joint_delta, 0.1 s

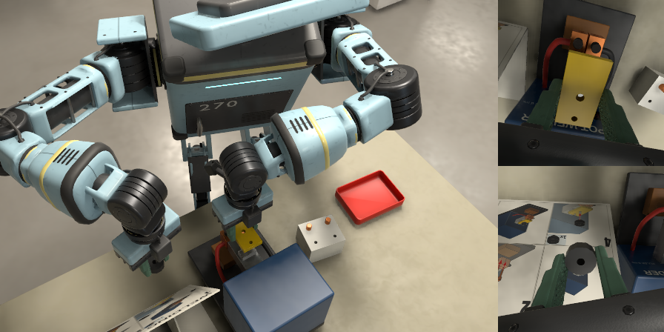R joints 130 44 -91 97 -78 99 -163, 513 -241 249, 0 -1 -100, -58 81 0, 33. L joints 136 2 -103 89 -68 79 -79, 444 -60 194, 0 0 -100, -34 94 0, 43. Torso joints 424. Base. Camera 966 -174 1091, -60 14 -79, 21 98 2

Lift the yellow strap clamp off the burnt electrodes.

R498499498497499497498491 L489506504423503532425491 T503 B500500500
